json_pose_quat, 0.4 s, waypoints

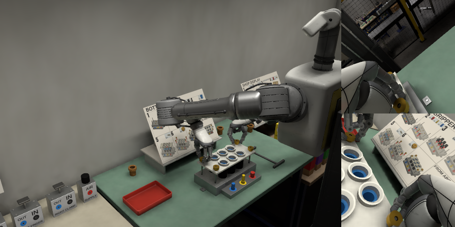R 489 -138 146, -1 1 -100, 86 51 -1, 21, tips 15 31 134, 27 69 136, 6 67 136, -11 46 60. L 490 123 146, 0 -2 -100, 100 -8 0, 21, tips 15 -31 134, 26 -68 136, 7 -68 135, -11 -47 60. Base. Camera -432 1122 1016, 69 -59 -42, -66 -75 -1
{"right": {"position": [0.489, -0.138, 0.146], "rotation": [0.008, -0.493, -0.870, 0.000], "gripper": 0.021, "thumb": [0.015, 0.031, 0.134], "index": [0.027, 0.069, 0.136], "middle": [0.006, 0.067, 0.136], "ring": [-0.011, 0.046, 0.060]}, "left": {"position": [0.490, 0.123, 0.146], "rotation": [0.006, 0.734, 0.679, -0.005], "gripper": 0.021, "thumb": [0.015, -0.031, 0.134], "index": [0.026, -0.068, 0.136], "middle": [0.007, -0.068, 0.135], "ring": [-0.011, -0.047, 0.060]}, "base": [0.000, 0.000, 0.000]}

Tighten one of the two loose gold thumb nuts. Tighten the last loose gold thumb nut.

{"right": {"position": [0.487, -0.137, 0.146], "rotation": [0.003, -0.762, -0.648, -0.003], "gripper": 0.006, "thumb": [0.016, 0.050, 0.129], "index": [0.024, 0.058, 0.133], "middle": [0.006, 0.059, 0.133]}, "left": {"position": [0.489, 0.121, 0.147], "rotation": [0.002, 0.922, 0.386, -0.002], "gripper": 0.006, "thumb": [0.015, -0.048, 0.129], "index": [0.025, -0.060, 0.132], "middle": [0.006, -0.061, 0.133]}, "base": [0.000, 0.000, -0.001]}
